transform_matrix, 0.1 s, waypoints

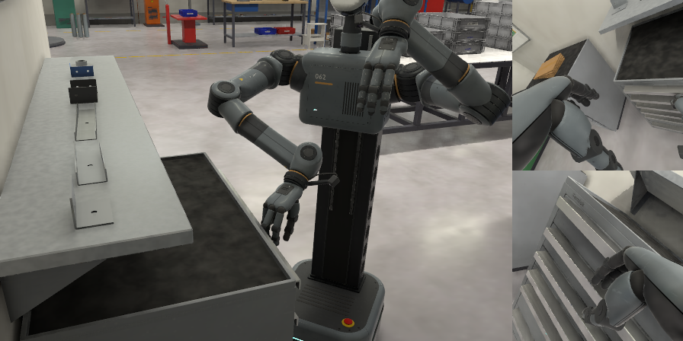R 636 12 878, 26 0 -97, 93 -26 25, 39, tips 17 20 124, 26 74 125, 6 77 125, -13 40 67. L 569 186 1235, 0 0 -100, -100 0 0, 96, tips 17 13 122, 29 -106 123, 6 -107 125, -18 -107 121. Camera 1558 366 1489, -83 -38 -40, -42 91 2
right matrix: 0.255 0.931 0.261 0.636 0.964 -0.265 0.004 0.012 0.073 0.250 -0.965 0.878; gripper: 0.039; thumb: 0.017 0.020 0.124; index: 0.026 0.074 0.125; middle: 0.006 0.077 0.125; ring: -0.013 0.040 0.067
left matrix: 0.001 -1.000 0.000 0.569 -1.000 -0.001 0.000 0.186 0.000 0.000 -1.000 1.235; gripper: 0.096; thumb: 0.017 0.013 0.122; index: 0.029 -0.106 0.123; middle: 0.006 -0.107 0.125; ring: -0.018 -0.107 0.121

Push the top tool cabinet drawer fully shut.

right matrix: 0.257 0.933 0.252 0.618 0.963 -0.269 0.013 0.030 0.080 0.239 -0.968 0.883; index: 0.025 0.073 0.125; middle: 0.006 0.080 0.125
left matrix: 0.001 -1.000 0.000 0.570 -1.000 -0.001 0.000 0.185 0.000 0.000 -1.000 1.235
